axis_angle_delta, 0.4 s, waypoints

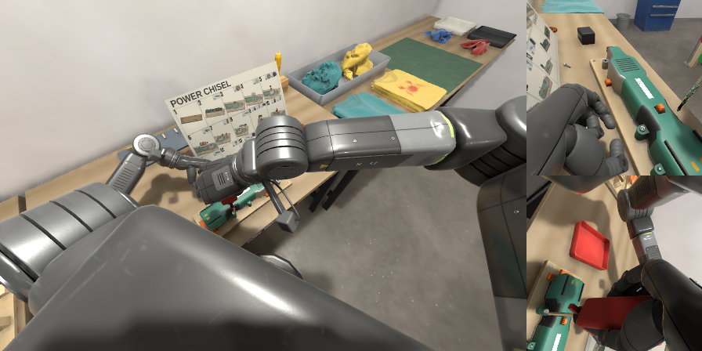R 189 200 218, 32 28 -91, -72 69 -4, 34, tips 13 20 124, 21 68 125, 5 70 126, -11 71 122, -27 63 109. L 241 316 63, -33 -58 -74, -87 49 0, 5, tips 17 -32 107, 18 -61 108, 6 -43 74, -10 -41 66, -21 -39 59. Base. Head 26 57. Camera 53 34 595, 48 23 -84, 43 -90 0

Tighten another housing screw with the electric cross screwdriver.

right position: -0.3 0.6 -0.4; gripper: 1.8; thumb: 0.3 4.0 -1.5; index: -0.1 -2.1 -0.7; middle: 0.0 -1.2 -0.4; ring: 0.0 -0.6 -0.1; little: 0.0 0.0 0.0
left position: 0.0 0.0 0.0; gripper: 0.5; thumb: 0.0 0.0 0.0; index: 0.0 0.0 0.0; middle: 0.0 0.0 0.0; ring: 0.0 0.0 0.0; little: 0.0 0.0 0.0
base: 0.0 0.0 0.0
